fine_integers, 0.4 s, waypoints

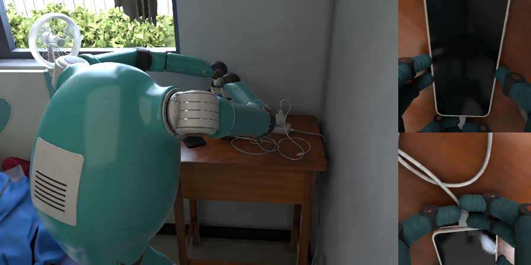R 545 -34 745, -1 1 -100, -87 49 2, 1, tips 0 -12 128, 12 3 129, -12 9 131. L 589 48 761, 0 1 -100, 89 -45 -1, 69, tips 0 43 145, 12 -43 146, -12 -43 146. Base. Camera -654 -791 1585, 69 53 -50, 58 -81 -5
54468,-3424,74465,15850,-27010,-197,97,0,-1229,12815,1152,289,12912,-1152,866,13126,58891,4810,76104,-26693,-16400,-32,6864,0,4278,14532,1151,-4314,14619,-1152,-4277,14625,0,0,0

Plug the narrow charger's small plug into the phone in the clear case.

54951,-3082,74429,17615,-25864,-331,0,0,267,11816,1151,-722,12245,-1152,-725,12181,58551,4158,75702,-26876,-16260,40,5371,0,1184,13842,1151,-1750,14214,-1152,-1511,14218,-3,3,-4
